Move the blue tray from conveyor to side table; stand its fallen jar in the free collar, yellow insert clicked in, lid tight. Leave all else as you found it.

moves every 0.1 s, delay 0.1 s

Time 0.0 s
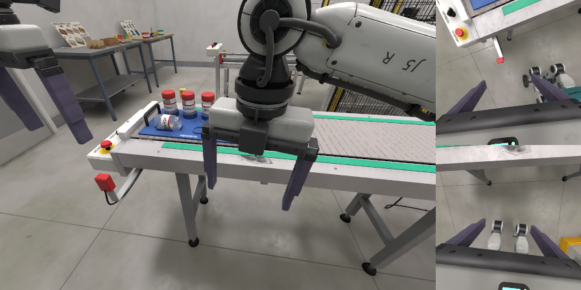C537 R513569302501600501594500467128e579521273 L421547321499600500595501468128e378500263

hold
B503500503
B512500510
B524500519
B535501528
L500501501 B544502536
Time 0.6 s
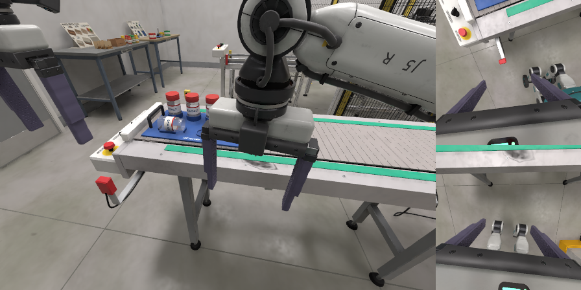C537 R513569302501600501594500467128e579521271 L421547321499600500595501468128e378500262

B552502542
R499500501 L499501500 B558502547
B562503550
B563503551
B562503551
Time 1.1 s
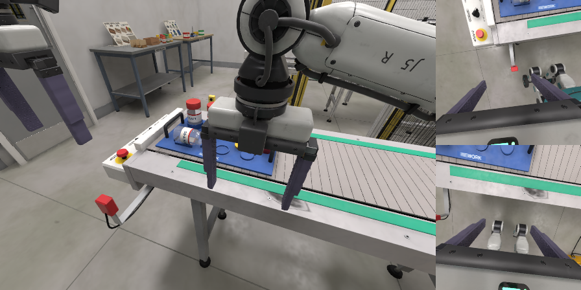C537 R513569303501600501594500467128e579521273 L421547320499600500595501468128e377500263

B560503549
B555502545
B548502539
R500500499 L500499499 B539502532
B529501524
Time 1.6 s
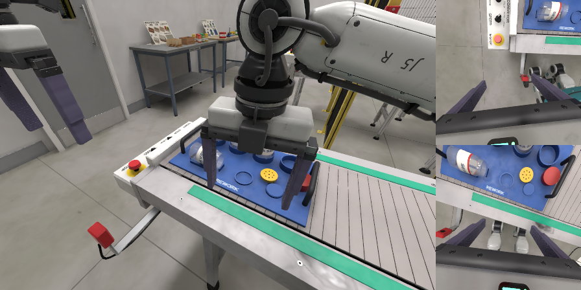C537 R513569302501600500594499467128e579521270 L421547320499600500595500468128e377500262

B518500515
R501499499 L501499500 B507500506
hold
hold
hold
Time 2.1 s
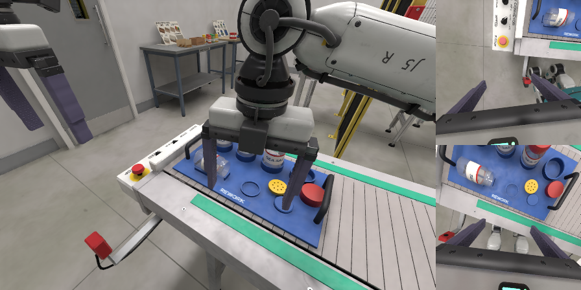C537 R513569302501600500594499467128e579521273 L421547321499600500595500468128e378500263

hold
hold
hold
L498501500500499499500
L495502499500498498500
L493504498500497498500
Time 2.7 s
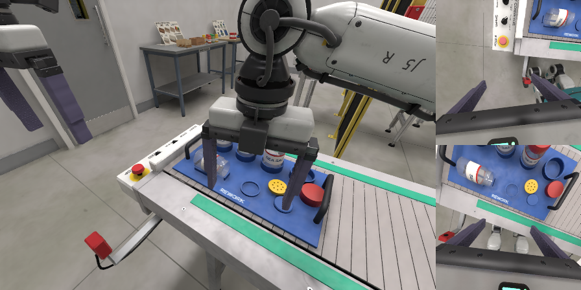C537 R513569302501600501594500467128e579521273 L421547321500600500595500469128e377500263

L492505498500497497500e493509495
L491507498499496496500e492511494
L490509498499496496500e491515495
L491511498499496495500e490518495
L493513498499496495500
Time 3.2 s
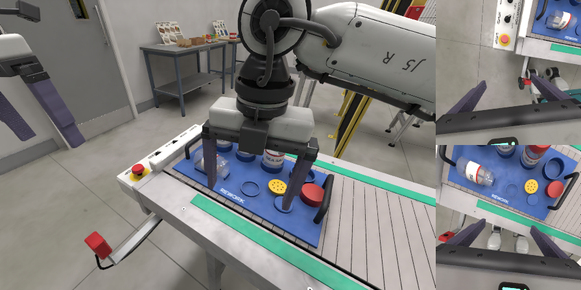C537 R513569302501600500594500467128e579521273 L416551320508600499597492476128e373507260

L495515498498497494500
L497517498498498494500e490528501
L501518500498498494500e492529505
L506519501498499494500e495527508
L509519501497501494500e497527511
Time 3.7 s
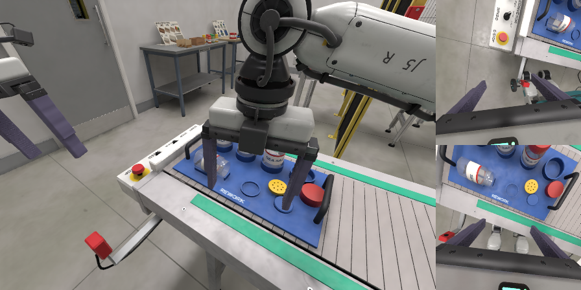C537 R513569303501600501594500467128e579521273 L415560319520598497596479481128e367521260

L514518502497503495500e499527515
L518517503498504496500e501526518
L521515504498505497500e503524520
L524512505499506498500e507520523
L525510505499507499500e509517524
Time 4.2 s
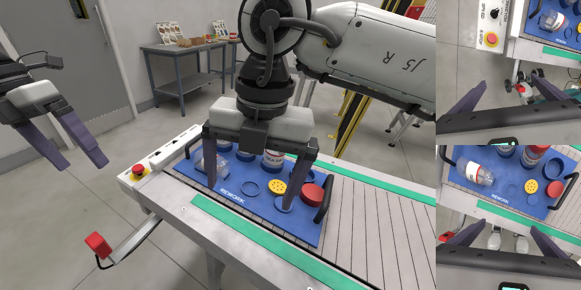C537 R513569303501600501594500467128e579521273 L424570321528596491592470475128e367536268

Re500499499 L526507505500507500500e511511525
L526504505501508502500e512506526
Re501499499 L526501506502509503500e515500527
L524500505503508504500e515497524
Re499500500 L520497505504507505500e514494522
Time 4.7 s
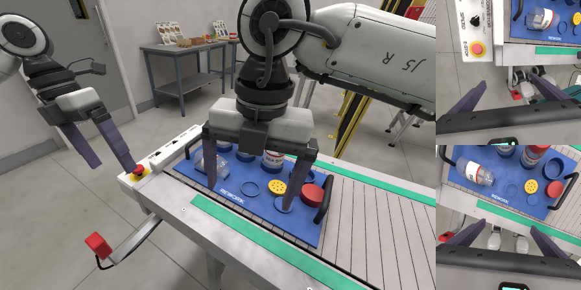C537 R513569302501600501594499467128e579521273 L437573323524596487589473463128e374541283

L518497504503507506500e515489519
L516495505504506506500e514487517
L513494504504505506500e513488515
L510495503504504507500e511488512
L508495504504504506500e511487510
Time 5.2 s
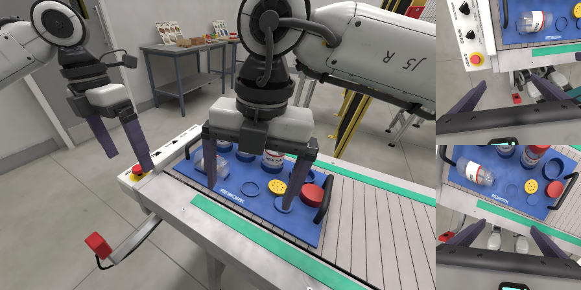C537 R513569303501600501594499467128e579521273 L447570326510599493586488450128e382536293

L506494504504503505500e509487507
L505495503504502505500e508489506
L504496502503502504500e505492504
L502497502502501502500e503495502
L501498501501501501500e502496501
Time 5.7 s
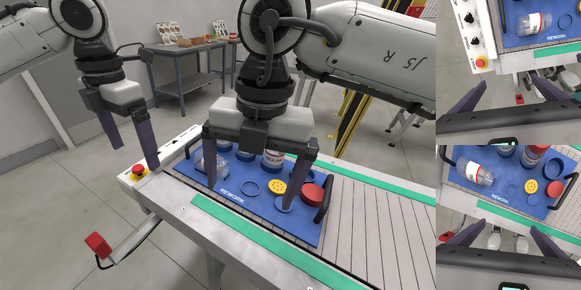C537 R513569302501600501594500467128e579521273 L450567328500600499584499445128e387529298

hold
hold
hold
R509501503500501500460e507499497 L506502508500500500460
R520503506500503500460e516494492 L514503517500500500460
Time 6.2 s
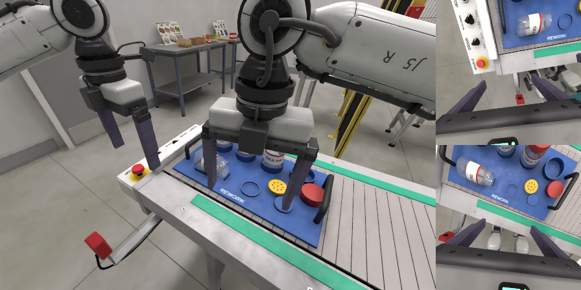C537 R513569302501600501594499467128e579521273 L450567328500600500583500444128e387528298

R533505509500505500460e524497489 L521507527500500501460
R542507512500506500500e529504487 L525510535
R547509513500507500460 L529510541501500500460
R548509513500507500460 L531509543501500499460
R549508513500507499462 L533508543501500499465
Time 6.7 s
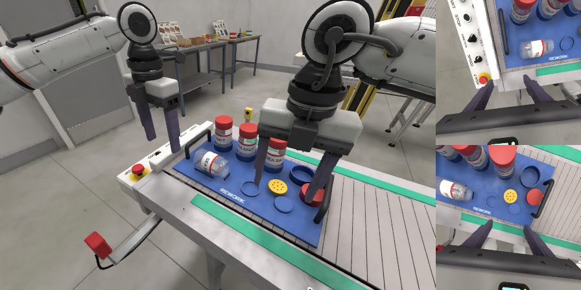C537 R535573308500600501590500456088e593521267 L464571346499600499583500444075e401527308

R549507514500507499500 L535508542
R548506515500507500500 L533507540e546496515
R545506515500506500500 L528506537e544495511
R534504512500505499500 L520504530
R522501507500504499500 L513504521
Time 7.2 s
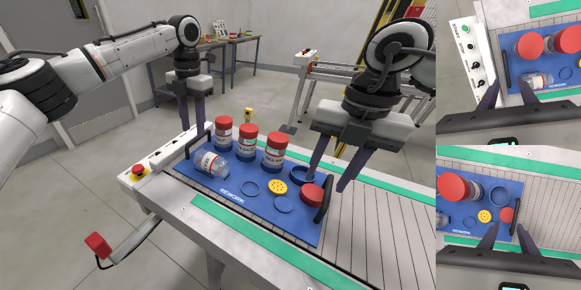C537 R561577316500600500584500446050e605526259 L480575368499600499583500444050e426526317

R511502503 L506504511
R503504501 L502504504
R499503500 L500503502
R499502499
R500501499
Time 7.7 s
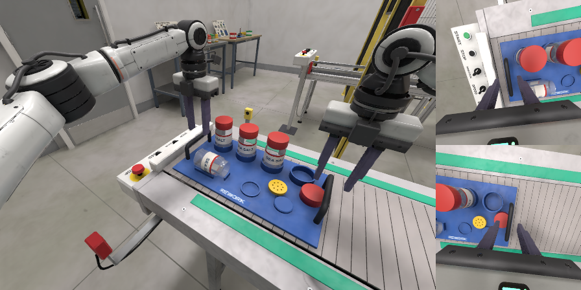C537 R565578318501600500583499443050e607527258 L483577372500600500583500444050e433526319

L500500500
hold
hold
R500504499 L499507499
R499510498 L499515498
R499516497 L499521498
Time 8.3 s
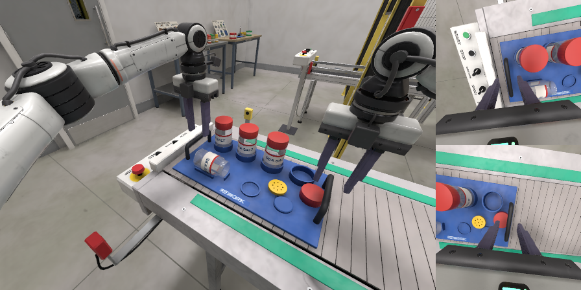C537 R565579317501600500583499444050e607527258 L483579372499600500583500445050e432527319

R500519496 L498523498
R500517496 L498520498
R499512498 L499514498
R499506499 L500507499
L500502500
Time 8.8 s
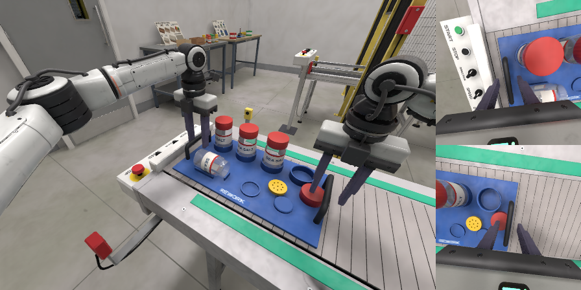C537 R564588315501600500583499443050e609531257 L482589371499600500583500445050e429533319

hold
R500500500500499500460 L500500500500500500460
R500500500500499500460 L500500500500500500460
R500500500500500500460 L500500500500500500460
hold
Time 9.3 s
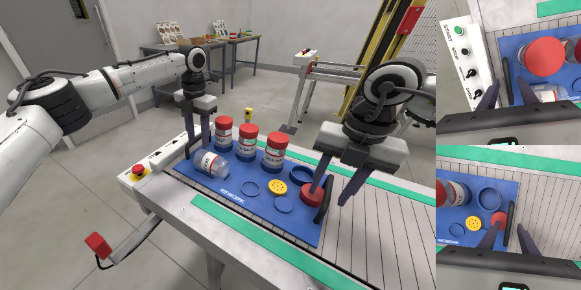C537 R564588315501600500583499444050e609532257 L482590371500600500583500445050e429533319

hold
R500500500500500500466 L500500500500500500469
hold
hold
hold
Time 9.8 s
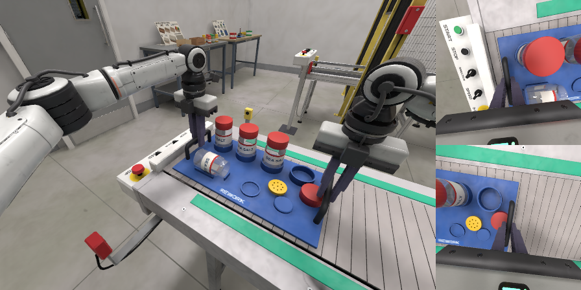C537 R564588315501600500583499444014e609532257 L482590371500600500583500445014e429533319

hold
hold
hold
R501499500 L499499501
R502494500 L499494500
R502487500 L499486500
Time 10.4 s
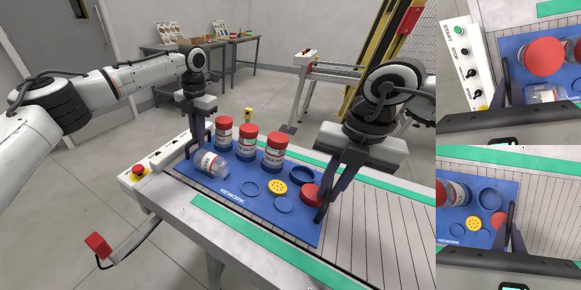C537 R564588315501600500583499444014e609532257 L482590371500600500583500445014e429533319

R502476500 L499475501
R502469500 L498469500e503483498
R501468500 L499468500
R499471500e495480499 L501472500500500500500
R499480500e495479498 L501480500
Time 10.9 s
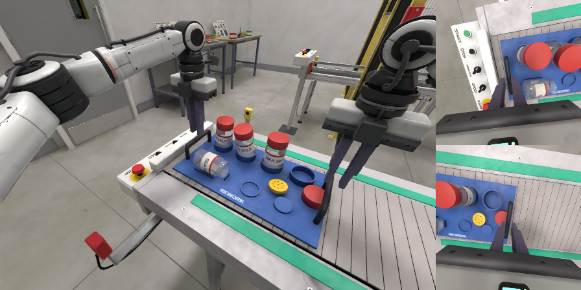C537 R565576316501600500583500444017e608526257 L482578371500600500583500445018e430527319

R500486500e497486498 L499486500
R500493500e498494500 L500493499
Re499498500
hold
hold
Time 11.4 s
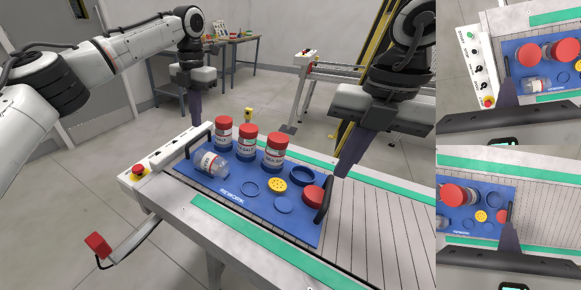C537 R565569316501600500583499444000e606520256 L482571371499600500583500445000e432523318

R500499500500500500540 L500500500500500500540
R500500500500500500540 L500500500500500500540
R500500500500500500540 L500500500500500500540
R500500500500500500540 L500500500500500500540
L500500500500500500540
L500500500500500500531
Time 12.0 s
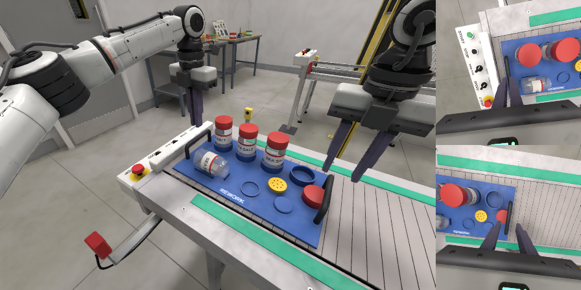C537 R565569316501600500583499444050e606520256 L482571371499600500583500445019e432523318

hold
hold
R500501500 L500501500
R500507500 L501508500
R500515500 L501515500
R500522501 L501521500
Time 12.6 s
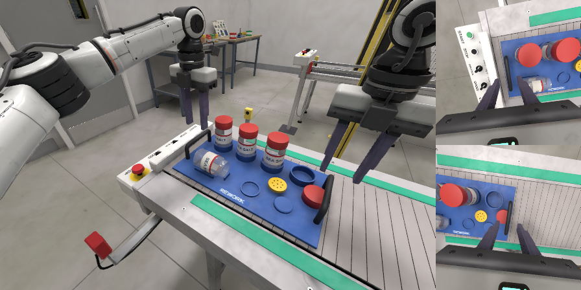C537 R565569316501600500583499444050e606520256 L482571371499600500583500445050e432524318

R501525501 L500525499
R501526500 L500526499
R500525500 L500525499
R499521500 L500521499
R499516500 L499516499
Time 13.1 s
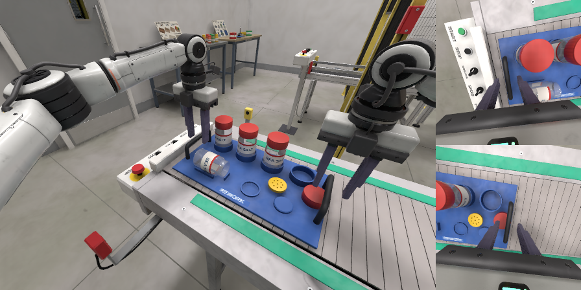C537 R565583316501600500583499444050e608527256 L482585370499600500583501445050e429531319

R499508500 L499508499
L500502500
hold
R500500500500500500460 L500500500500500500460
R500500500500500500460 L500500500500500500460
R500500500500500500460 L500500500500500500460
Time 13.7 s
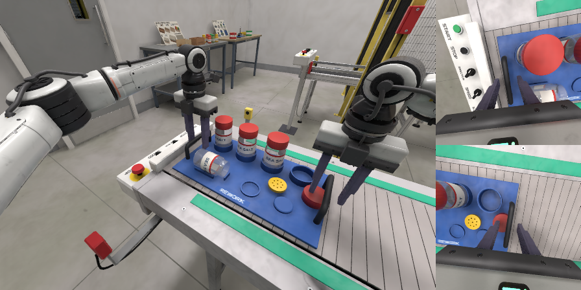C537 R564588316501600500583499444050e609529256 L482590370499600500583500445050e428533319

R500500500500500500460
L500500500500500500467
hold
hold
hold
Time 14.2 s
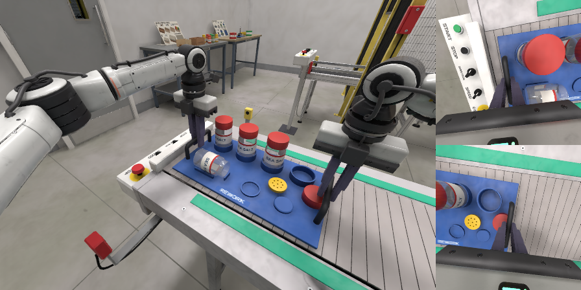C537 R565588316501600500583499444014e609529256 L482590370499600500583501445014e428533319

R499499500 L501499500e501496500
R499493500 L502493500
R499486500 L502486500
R498476501 L502476500
R498470500 L502470499
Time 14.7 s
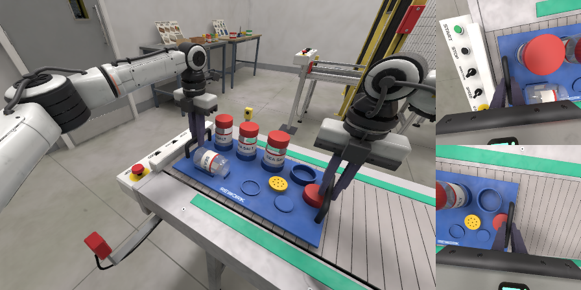C537 R565585316501600499583499444014e608528256 L482588370499600499583500445014e429531319

R498469500 L502468500
R497471499 L502470500
R498477499 L502475499
R499483499 L502482499
R499490500 L502489499
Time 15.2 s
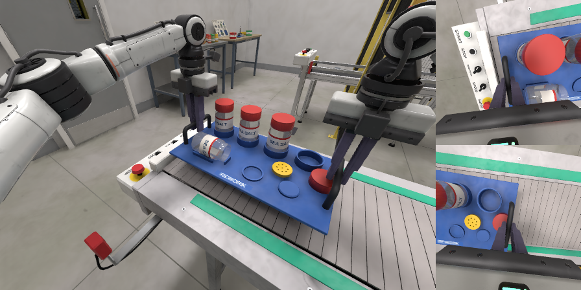C537 R564573315501600499582499443014e606522256 L482575370499600500583501444014e432525318

hold
hold
hold
R502497499501498500500 L502497494
R505497497501497500500 L502497488501497500500
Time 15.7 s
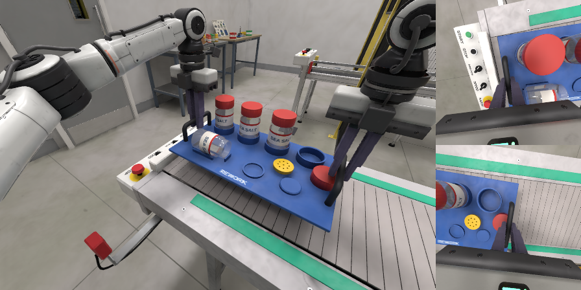C537 R565570315501600500583499444014e606521256 L482572370499600500583501444014e432524318

R508497496501495500500 L503497482500496500500e489498498
R510498495500494501500 L504497477500494500500e487496497
R513498493500493500500 L505497471500493499500
R515497491501492500500 L507497466500492499500
R516497491501491500500e510498488 L508497462500492499500
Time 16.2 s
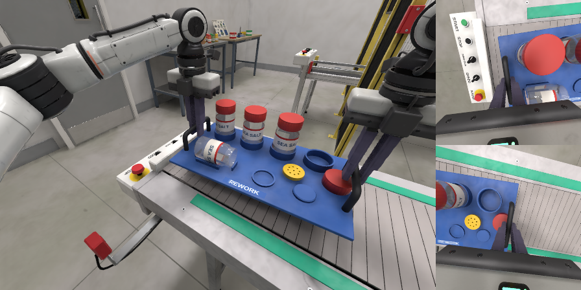C537 R570570313501600500587499451014e610522253 L483572360498600500588502452014e425524317

R515498493500491501500e509494486 L509498463499492499500
R513498494500492501500e507493488 L509497468499493499500
R509498495501494500500e506495490 L508496474500495499500
R505497496501496500500e504497493 L506495481500496499500
R502497498501497500500 L505496487
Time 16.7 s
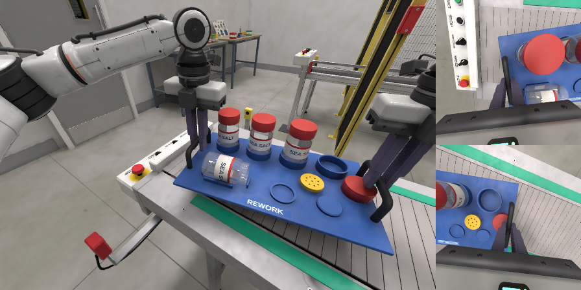C537 R579570309501600500594499465014e615520246 L486573342498600500594502466014e419524315

R500497500 L504497493500499499500
hold
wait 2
B499500501
B498500505
B497500511
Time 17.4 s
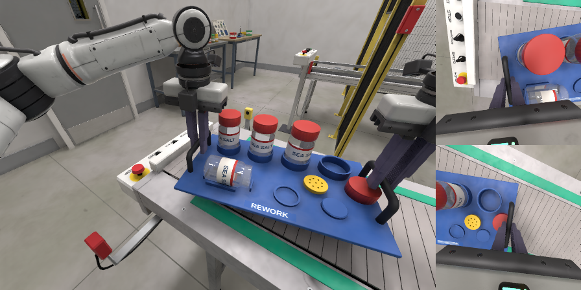C537 R580570308501600500594499467014e616520245 L487572340498600500595502468014e418524315

B496500518
B495500524
R496497501 L502496498500500499500 B494500529
B493500534
L502497499 B492500540
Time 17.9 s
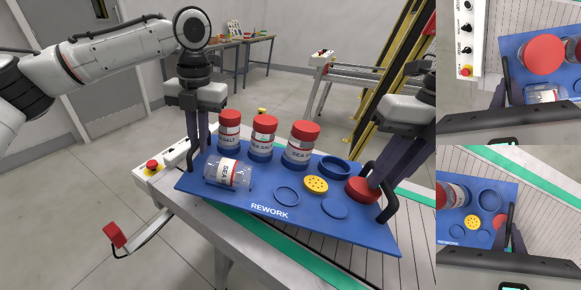C537 R580570308501600500594499467014e616520245 L486572340498600500595502468014e418524315

L502497499 B491499545
B489499550
R497497501501499501500 B488499554
B488500559
B487500563
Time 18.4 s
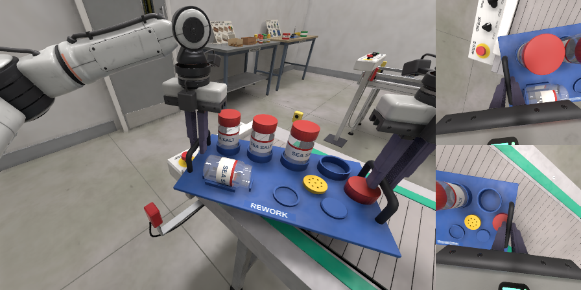C537 R580570308501600500594499467014e614520247 L486572340498600500595502468014e416524313

L502497499 B486499567
R496497501 B485499570
L502496499500500499500 B484499573
B484499575
B484499578
